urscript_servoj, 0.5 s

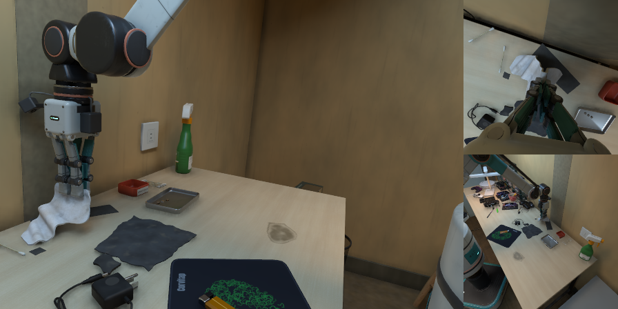R joints -39 54 136 0 90 -10, 580 444 84, 0 0 -100, 76 -66 0, 4. Torso joints 112. Camera -51 430 296, 88 -43 -21, -42 -90 10
servoj([-0.6786, 0.9389, 2.3700, 0.0006, 1.5714, -0.1774])
rq_move(247)
set_torso([0.112])

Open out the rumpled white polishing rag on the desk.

servoj([-0.6221, 0.7324, 2.3087, 0.0009, 1.5699, -0.2337])
rq_move(255)
